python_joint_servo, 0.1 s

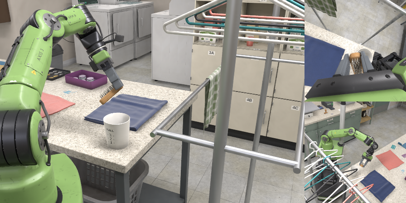R joints -80 58 -47 50 -40 82 -80, 313 408 1056, 41 -37 -83, -25 -92 29, 35. Torso joints 248. Camera 117 -558 1411, 29 87 -39, 95 -31 0
arm.servo_j([-1.395, 1.020, -0.824, 0.873, -0.699, 1.427, -1.389])
arm.gripper.move(0.035)
torso.move(0.248)

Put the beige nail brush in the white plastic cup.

arm.servo_j([-1.500, 1.073, -0.952, 0.932, -0.607, 1.482, -1.266])
arm.gripper.move(0.026)
